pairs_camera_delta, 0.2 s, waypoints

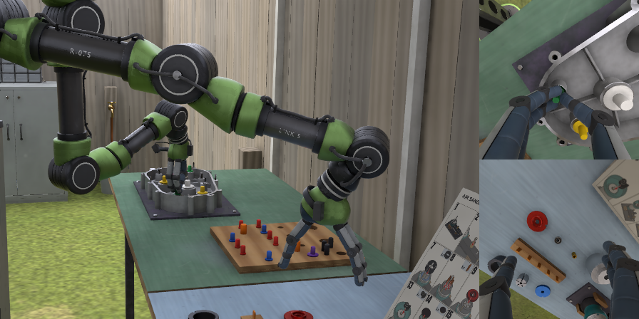R 149 198 1210, -3 98 20, 90 11 -42, 126, tips 0 -75 146, 12 74 147, -12 74 147. L -187 85 2002, -6 99 14, 32 -11 94, 0, tips 0 9 145, 12 -5 146, -12 -8 147. Base. Camera 567, 3 -98 -20

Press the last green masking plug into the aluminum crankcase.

R: position x=+0 y=+0 z=+0 | L: position x=-1 y=-2 z=-1 grip=+8 thumb thumb_x=+0 thumb_y=+6 thumb_z=+0 index index_x=+0 index_y=-9 index_z=+1 middle middle_x=+0 middle_y=-6 middle_z=+0 | base forward=+0 left=+0 turn_left=+0.0
